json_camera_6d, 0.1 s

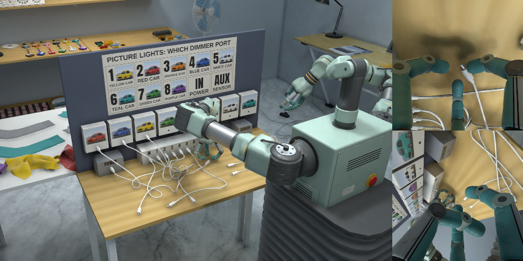R 388 -113 1736, -61 66 44, 35 73 -59, 31, tips 0 28 102, 19 11 147, -18 10 146. L 52 120 1712, 0 89 46, 91 19 -36, 28, tips 0 22 133, 19 -11 133, -19 -11 133. Base. Camera 924, 0 -88 -47
{"right": {"position": [0.388, -0.113, 1.736], "rotation": [0.707, 0.205, 0.677, 0.353, 0.727, -0.589], "gripper": 0.031, "thumb": [0.000, 0.028, 0.102], "index": [0.019, 0.011, 0.147], "middle": [-0.018, 0.010, 0.146]}, "left": {"position": [0.052, 0.120, 1.712], "rotation": [0.410, -0.422, 0.808, 0.912, 0.193, -0.361], "gripper": 0.028, "thumb": [0.000, 0.022, 0.133], "index": [0.019, -0.011, 0.133], "middle": [-0.019, -0.011, 0.133]}, "base": [0.000, 0.000, 0.000]}

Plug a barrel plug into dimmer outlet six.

{"right": {"position": [0.388, -0.113, 1.736], "rotation": [0.707, 0.205, 0.677, 0.353, 0.727, -0.588], "gripper": 0.032, "thumb": [0.000, 0.028, 0.102], "index": [0.018, 0.011, 0.147], "middle": [-0.018, 0.010, 0.146]}, "left": {"position": [0.054, 0.123, 1.715], "rotation": [0.410, -0.422, 0.809, 0.912, 0.193, -0.361], "gripper": 0.028, "thumb": [0.000, 0.023, 0.132], "index": [0.019, -0.011, 0.133], "middle": [-0.019, -0.011, 0.133]}, "base": [0.000, 0.000, 0.000]}
